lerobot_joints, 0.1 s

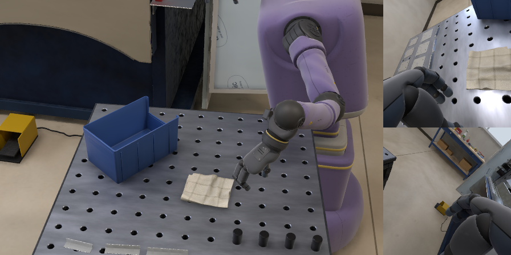R joints 125 3 -68 111 81 -116 103, 412 37 1048, 0 0 -100, 100 0 0, 83, tips 17 -11 104, 26 92 107, 7 92 107. L joints -42 67 100 65 67 -94 -15, 216 813 913, -13 -13 -98, -75 -63 19, 44, tips 17 -10 106, 26 -70 107, 7 -70 107. Torso joints 180. Camera 217 1809 1815, 13 -79 -60, -98 -18 2
{"right_j1.pos": 125.0, "right_j2.pos": 3.0, "right_j3.pos": -67.6, "right_j4.pos": 110.9, "right_j5.pos": 80.9, "right_j6.pos": -115.5, "right_j7.pos": 102.6, "right_grip.pos": 100, "right_thumb_x.pos": 16.7, "right_thumb_y.pos": -10.7, "right_thumb_z.pos": 104.2, "right_index_x.pos": 26.3, "right_index_y.pos": 91.8, "right_index_z.pos": 106.6, "right_middle_x.pos": 7.2, "right_middle_y.pos": 91.8, "right_middle_z.pos": 106.6, "left_j1.pos": -42.2, "left_j2.pos": 67.1, "left_j3.pos": 99.6, "left_j4.pos": 64.6, "left_j5.pos": 66.7, "left_j6.pos": -93.9, "left_j7.pos": -15.1, "left_grip.pos": 54, "left_thumb_x.pos": 16.6, "left_thumb_y.pos": -10.0, "left_thumb_z.pos": 105.8, "left_index_x.pos": 26.3, "left_index_y.pos": -69.9, "left_index_z.pos": 106.7, "left_middle_x.pos": 7.2, "left_middle_y.pos": -69.9, "left_middle_z.pos": 106.7, "t1.pos": 179.7}

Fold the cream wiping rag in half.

{"right_j1.pos": 125.0, "right_j2.pos": 3.0, "right_j3.pos": -67.6, "right_j4.pos": 110.9, "right_j5.pos": 80.9, "right_j6.pos": -115.5, "right_j7.pos": 102.6, "right_grip.pos": 100, "right_thumb_x.pos": 16.7, "right_thumb_y.pos": -10.7, "right_thumb_z.pos": 104.3, "right_index_x.pos": 26.3, "right_index_y.pos": 91.7, "right_index_z.pos": 106.6, "right_middle_x.pos": 7.2, "right_middle_y.pos": 91.7, "right_middle_z.pos": 106.6, "left_j1.pos": -41.5, "left_j2.pos": 67.0, "left_j3.pos": 98.5, "left_j4.pos": 65.1, "left_j5.pos": 67.7, "left_j6.pos": -93.3, "left_j7.pos": -16.0, "left_grip.pos": 54, "left_thumb_x.pos": 16.6, "left_thumb_y.pos": -9.2, "left_thumb_z.pos": 105.7, "left_index_x.pos": 26.3, "left_index_y.pos": -69.9, "left_index_z.pos": 106.7, "left_middle_x.pos": 7.2, "left_middle_y.pos": -70.3, "left_middle_z.pos": 106.7, "t1.pos": 179.7}
